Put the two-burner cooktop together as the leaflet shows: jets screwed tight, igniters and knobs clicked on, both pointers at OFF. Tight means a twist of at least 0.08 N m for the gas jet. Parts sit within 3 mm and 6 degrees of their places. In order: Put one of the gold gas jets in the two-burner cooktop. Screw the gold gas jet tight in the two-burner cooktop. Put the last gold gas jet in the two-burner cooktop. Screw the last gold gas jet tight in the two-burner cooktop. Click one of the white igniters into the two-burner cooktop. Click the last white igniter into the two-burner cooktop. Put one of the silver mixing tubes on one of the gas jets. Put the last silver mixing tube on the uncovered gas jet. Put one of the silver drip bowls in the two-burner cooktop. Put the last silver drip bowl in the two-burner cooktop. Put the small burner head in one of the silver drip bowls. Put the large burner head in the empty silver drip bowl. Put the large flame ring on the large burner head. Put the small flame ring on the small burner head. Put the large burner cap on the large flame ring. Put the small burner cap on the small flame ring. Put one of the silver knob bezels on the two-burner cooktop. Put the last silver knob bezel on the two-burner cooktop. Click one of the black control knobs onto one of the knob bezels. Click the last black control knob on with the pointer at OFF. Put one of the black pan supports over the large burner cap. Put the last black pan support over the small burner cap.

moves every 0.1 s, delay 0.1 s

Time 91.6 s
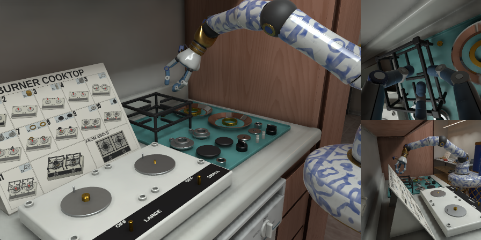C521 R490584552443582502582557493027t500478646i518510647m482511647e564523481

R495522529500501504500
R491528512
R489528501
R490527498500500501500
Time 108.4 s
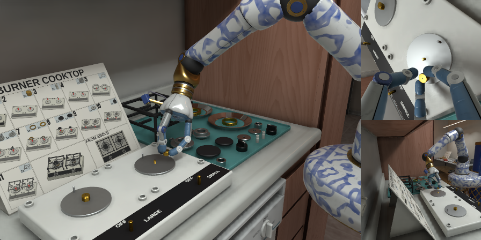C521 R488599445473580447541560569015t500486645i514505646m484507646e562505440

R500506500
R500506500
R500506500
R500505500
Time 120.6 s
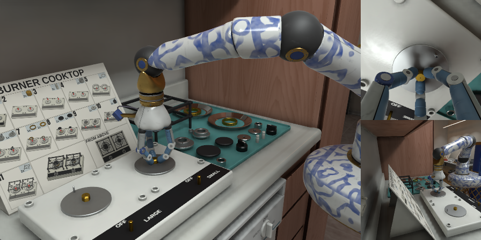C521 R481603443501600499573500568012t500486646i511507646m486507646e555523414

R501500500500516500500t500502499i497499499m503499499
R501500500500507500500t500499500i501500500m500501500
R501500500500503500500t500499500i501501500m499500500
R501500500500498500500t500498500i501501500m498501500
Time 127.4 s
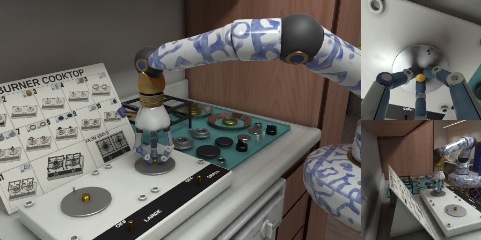C521 R481603443501600500583499556015t500484648i513507647m485508647e555523413

R501500501500498500500t500499500i501501500m498501500
R501500500500480500500t500498499i502502499
R501500500500460500500t500494499i505503500m496503500e500497504
R501500501500450500500t500494499m497502499
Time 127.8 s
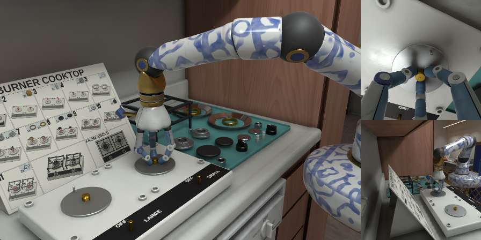C521 R481603443501600500562500578020t500481647i515508646m483509647e555522414

R500500500500448500500t500497500
R500499500500448500500
R500500500500449500500i501501500
R500500500500449500500e500495508
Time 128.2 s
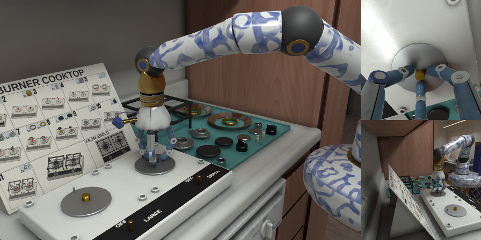C521 R481604443500600501489499599026t500478647i518510646m481510646e556519418

R500500500500449500500
R500500499500448500500
R500499500500449500500
R500499500500449499500
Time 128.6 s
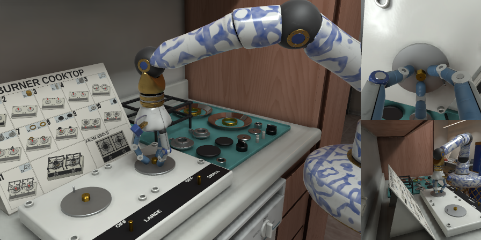C521 R480604443500600501422499563027t500478647i519511646m481511646e556516422

R500499500500448499500e500497508
R500499500500448500500
R500499500500448500500
R500500500500449500500
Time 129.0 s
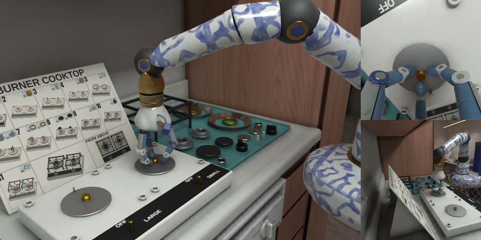C521 R480603443499600501401500490027t500478647i519511646m481511646e556514426

R500500500500449500500
R500499500500448500500
R500499500500449500500e501498509
R500500500500449500500
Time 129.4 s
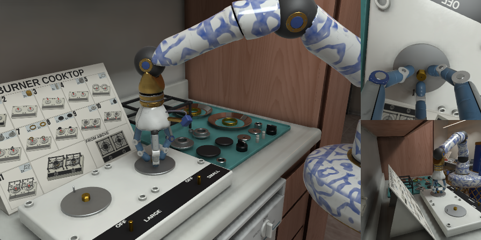C521 R480603442499600500436500423027t500478647i519511646m481511646e557513431

R500500500500448500500
R500500500500448500500
R500500500500448500500
R500500500500449500500e500499508
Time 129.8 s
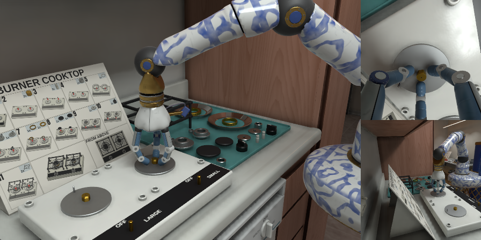C521 R480604442499600500509500400027t500478647i519511646m481511646e557512436

R501499500500449500500
R501500500500448500500
R500500501500450500500t500504499i498499500m502499500
R500500500500460500500t500506499i496498500m504498500
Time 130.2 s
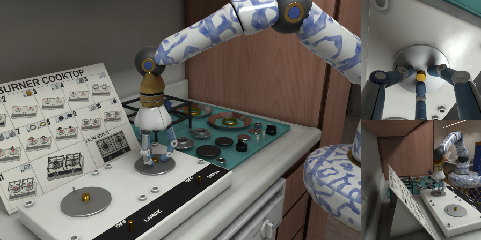C521 R481604442500600499576500435026t500479647i518511646m482510646e557512440

R500500500500471500500t500506500
R500500500500484500500t500504500i496498500m504498500
Rt500504500i496498500m504498500
Rt500505500i496497500m502499500
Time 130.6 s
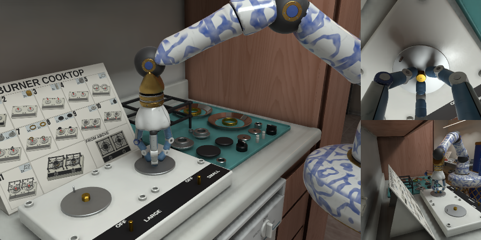C521 R481604442500600499591500458016t500485647i514508647m485509647e557512442

Rt500499500i496497500m499500500
R501500500500504500500t500503498i497498498m504497498
R501500499500521500500t500506496i493496495m509494495
R500500499500540500500t500508496m510494495
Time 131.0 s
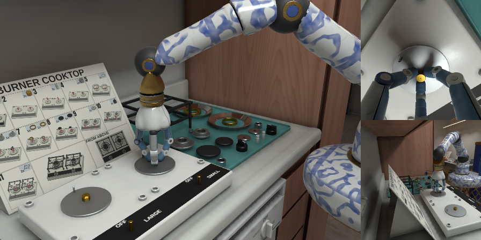C521 R481604442500600499584500446014t500486646i513507646m486508646e557512442

R500500500500550500500i492497496e499500486
R501499501500552500500t500508496i490497495m509494495
R501499500500551500500i489496495m510493495
R501499500500551500500t500509496m511492494
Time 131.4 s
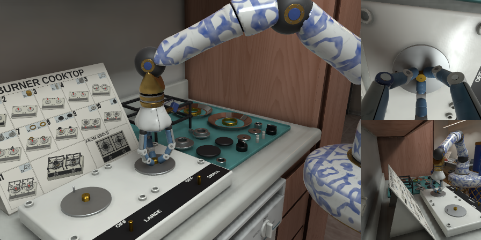C521 R481604442499600499523499403013t500487646i513507646m487508646e557512436

R500499500500551500500
R500499500500551500500
R500499500500551500500i488496494e499504486
R500499500500551500500
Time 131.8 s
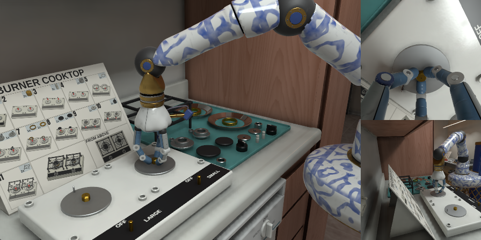C521 R480604442499600500449499414012t500487646i513506646m487508646e557513432

R500499500500551500500
R500499501500551500500
R499499501500551500500
R499499501500551500500m510491494
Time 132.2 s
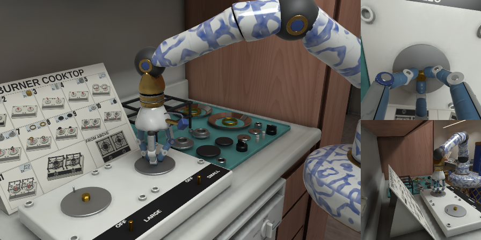C521 R480604442499600501403499474012t500487646i513506646m487508646e557514427

R500499501500551500500e498505488
R500499501500552500500
R500499501500552500500
R500499502500552500500
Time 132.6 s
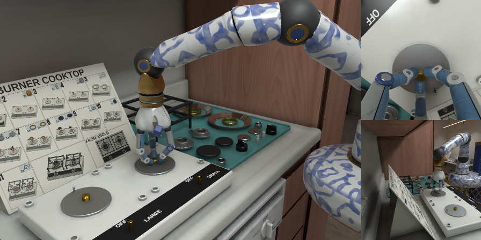C521 R480604443500600501413500550012t500486646i513506646m487507646e556516423

R500499501500551500500
R500499501500552500500e499506489
R500499501500551500500
R500499501501550500500
